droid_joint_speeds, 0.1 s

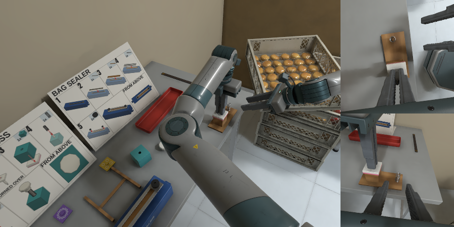R joints 72 49 -85 130 -152 65 -113, 641 -131 87, 73 32 -60, 41 -91 0, 43. L joints 86 8 -82 72 84 -96 -2, 680 -22 80, 0 0 -100, -91 -41 0, 9. Torso joints 671. Camera 180 427 782, 63 -28 -72, -51 -85 -11

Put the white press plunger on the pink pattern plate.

[0.00, 0.00, 0.00, 0.01, 0.00, 0.01, 0.00, 0.67, 0.00, 0.00, 0.00, 0.01, 0.00, 0.00, 0.01, 0.65, 0.000]
